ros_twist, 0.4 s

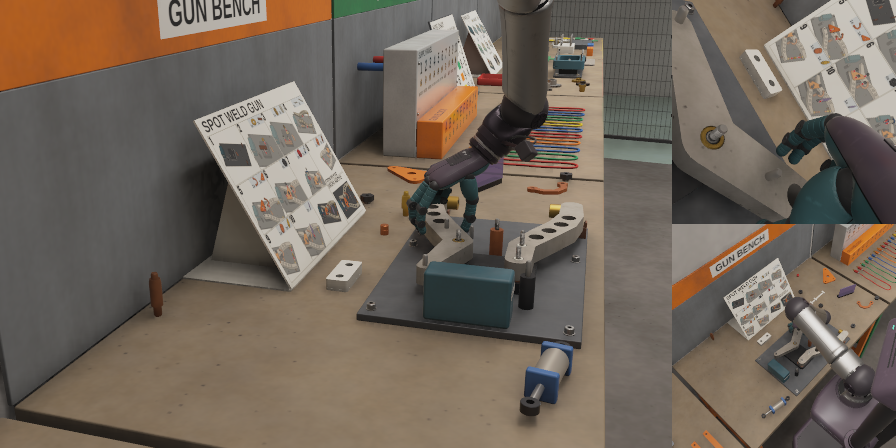R 529 -219 61, 12 -8 -99, 89 46 7, 63, tips 15 8 124, 24 85 125, 7 86 125, -10 40 66, -21 39 59. Base. Camera 301 1020 487, 31 -90 -32, -95 -32 -1

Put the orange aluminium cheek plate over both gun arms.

twist: {linear: {x: 0.001, y: 0.002, z: 0.073}, angular: {x: 0.00, y: 0.00, z: 0.00}}
gripper: {position: 0.063}
thumb: {thumb_x: 0.000, thumb_y: 0.000, thumb_z: 0.000}
index: {index_x: 0.000, index_y: 0.000, index_z: 0.000}
middle: {middle_x: 0.000, middle_y: 0.000, middle_z: 0.000}
ring: {ring_x: 0.000, ring_y: 0.000, ring_z: 0.000}
little: {little_x: 0.000, little_y: 0.000, little_z: 0.000}
cmd_vel: {linear: {x: 0.000, y: 0.000}, angular: {z: 0.000}}
